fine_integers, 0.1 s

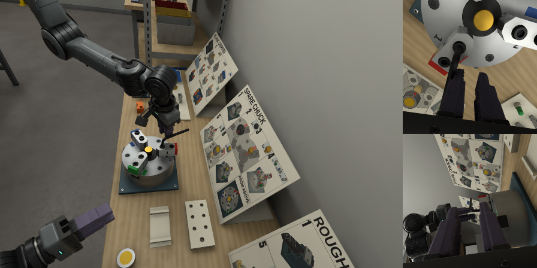R 279 -199 139, 84 54 0, 0 0 -100, 28. L 425 64 161, 9 11 -99, -60 80 4, 18. Base. Camera 404 -433 663, 20 68 -70, 98 -13 15
27904,-19855,13939,-14239,7813,-7830,2776,42515,6356,16096,-9610,28643,1193,1805,0,0,0

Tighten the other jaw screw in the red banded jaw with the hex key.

27953,-19945,13959,-14243,7809,-7838,2776,44751,2409,16209,-9659,28610,1181,1835,6,14,3
